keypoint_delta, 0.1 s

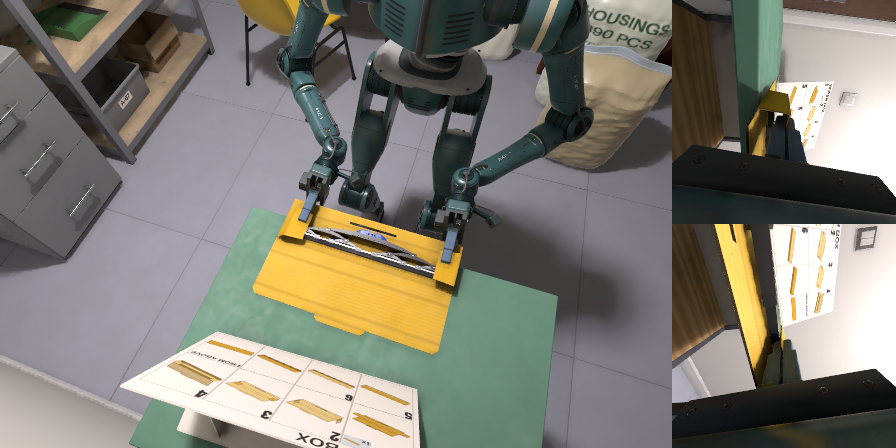R -109 849 496, -34 0 -94, 12 -99 -4, 1. L 206 841 382, -33 0 -94, -12 -99 4, 1. Base. Camera 871, -3 87 49, 100 4 0

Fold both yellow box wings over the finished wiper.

R493499503498495500500504500 L501502499500505501501496501 B500500500
